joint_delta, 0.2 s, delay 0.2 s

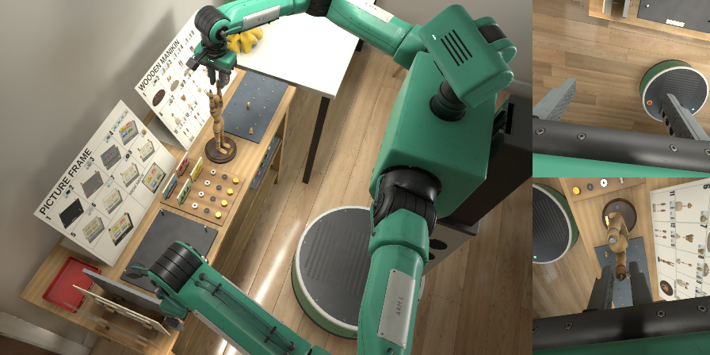R joints 94 18 -82 78 -88 100 155, 654 -41 337, 0 -1 -100, 100 -6 0, 21. L joints 12 103 -4 106 105 -94 15, 436 564 366, 0 0 -100, 0 -100 0, 110. Torso joints 651. Base. Camera 245 717 1252, 15 -48 -86, -93 -36 4

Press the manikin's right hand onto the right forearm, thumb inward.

R506542509530508509483505 L497501503500500500501500 B500500500
